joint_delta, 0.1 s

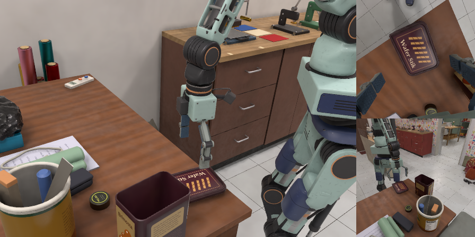R joints -27 42 11 109 -15 30 20, 405 271 887, 0 0 -100, -47 88 0, 138. Torso joints 438. Camera 351 1015 1409, 12 -86 -49, -99 -16 5

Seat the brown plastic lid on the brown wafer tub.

R497535493500482465484500
